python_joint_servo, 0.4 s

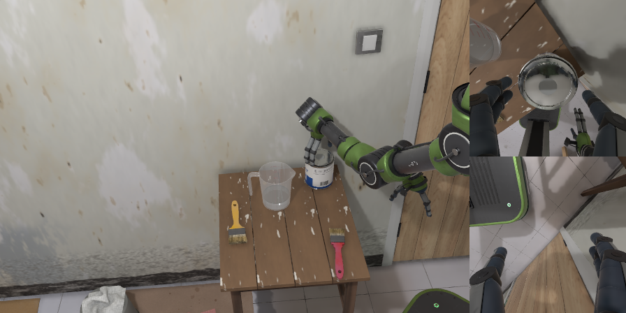R joints 0 -1 74 0 -114 0, 363 -221 629, 0 0 -100, 100 0 0, 126, tips 0 -75 146, 12 74 147, -12 74 147. L joints -18 39 57 37 -82 107, 663 -40 863, 1 1 -100, 0 -100 -1, 110, tips 0 64 146, 12 -63 147, -12 -63 147. Torso joints 618. Camera -145 1138 2058, 56 -52 -64, -73 -68 -9
right.servo_j([0.000, -0.009, 1.297, 0.000, -1.986, 0.000])
right.gripper.move(0.126)
right.move_thumb(0.000, -0.075, 0.146)
right.move_index(0.012, 0.074, 0.147)
right.move_middle(-0.012, 0.074, 0.147)
left.servo_j([-0.320, 0.675, 0.996, 0.652, -1.436, 1.876])
left.gripper.move(0.110)
left.move_thumb(0.000, 0.064, 0.146)
left.move_index(0.012, -0.063, 0.147)
left.move_middle(-0.012, -0.063, 0.147)
torso.move(0.618)

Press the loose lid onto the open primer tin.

left.gripper.move(0.074)
left.move_thumb(0.000, 0.044, 0.146)
left.move_index(0.012, -0.043, 0.147)
left.move_middle(-0.012, -0.044, 0.147)
